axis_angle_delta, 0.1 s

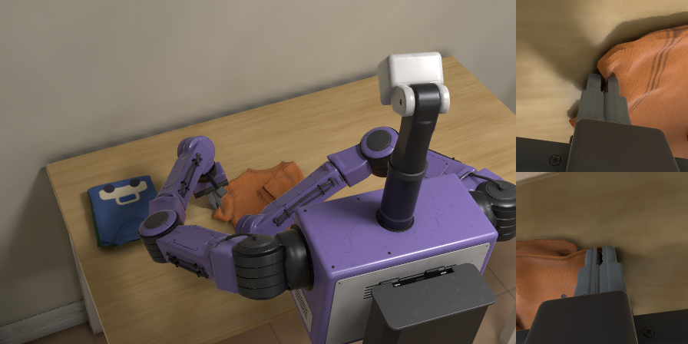R 304 133 14, 1 -21 -98, -6 98 -21, 4. L 597 187 15, 2 -24 -97, 6 -97 24, 5. Base. Camera -710 537 1466, 67 -24 -70, -31 -95 3

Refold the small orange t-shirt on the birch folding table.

right position: 0.1 -0.1 -0.3; rotation: -1.00 -0.05 -0.02 0.6; gripper: 0.6
left position: 0.0 -0.1 -0.1; rotation: -0.94 0.34 -0.05 0.3; gripper: 0.6
base: 0.0 0.0 0.0
